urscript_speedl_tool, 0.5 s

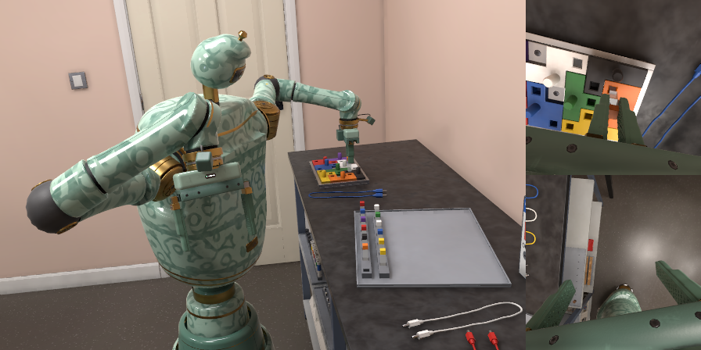R -113 402 850, 11 95 -29, -93 -1 -37, 110. L 262 618 1863, 0 100 0, 6 0 -100, 12. Base. Camera 702, -3 33 94, 100 9 0

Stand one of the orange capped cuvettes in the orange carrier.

speedl(in_tool([0.000, 0.000, 0.000, 0.00, 0.00, 0.00]), a=5) # right
rq_move(0) # right
speedl(in_tool([0.001, -0.001, 0.049, 0.00, 0.00, 0.00]), a=5) # left
rq_move(255) # left
set_base([0.000, 0.000, 0.000])
